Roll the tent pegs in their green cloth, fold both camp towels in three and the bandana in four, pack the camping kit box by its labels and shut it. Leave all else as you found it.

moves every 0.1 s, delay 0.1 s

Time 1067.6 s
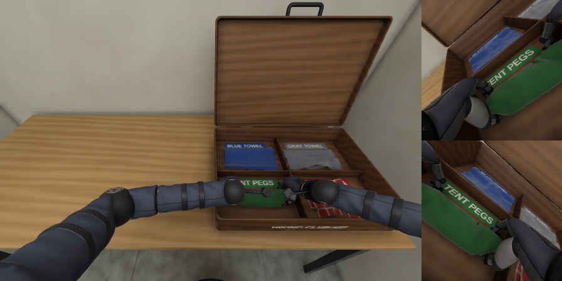C545 R573665333494600492491507599050t515515625i524579625m506580625r490540566l479539559e629579261 L522665334505600493493493401049t515485625i524421625m506421625r490460566l479461560e438608297 E500545

Ri500513500 Li500489500m500489500
Ri500508500
Rm500501500
hold
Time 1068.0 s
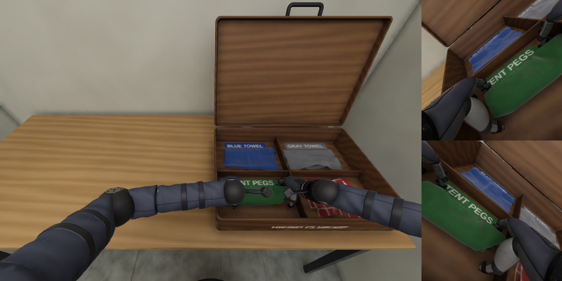C545 R573665333494600492491507599074t515503625i524593626m506591625r490540566l479539559e629579261 L522665334505600493493493400072t515497625i524410625m506410625r490460566l479461560e438608297 E500545

Ri500499500
Ri500497500
hold
hold
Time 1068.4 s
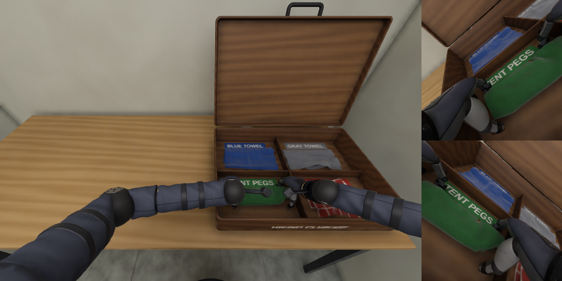C545 R573665333494600492491507599073t515503624i524591625m506591625r490540566l479539559e629579261 L522665334505600493493493400072t515497625i524410625m506410625r490460566l479461560e438608297 E500545

hold
hold
hold
R500499503501500500500t500496500i500505500m500505500 L499499503501500500500t500504500i500496500m500495500
R500497506502500500500t500491500i500509500m500509500 L499497506502500500500t500509500i500491500m500491500
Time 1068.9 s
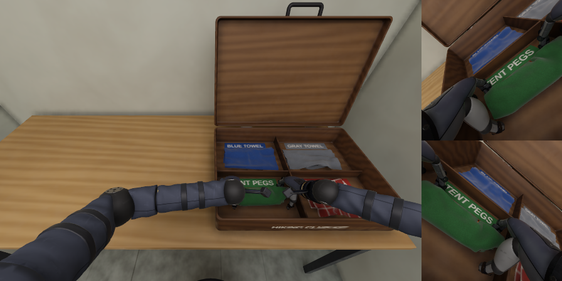C545 R573665334494600493491506599075t515502625i524592626m506592625r490540566l479539559e629579261 L522665334505600493493494400074t515498625i524409625m506409625r490460566l479461560e438608297 E500545

R500493505502500500500 L499493506502500500500e499495505
R500490502502500501500t500496500 L500490503e498494505
R500488500 L500488500501500500500e498495504
R500487500501500500500 L500487499
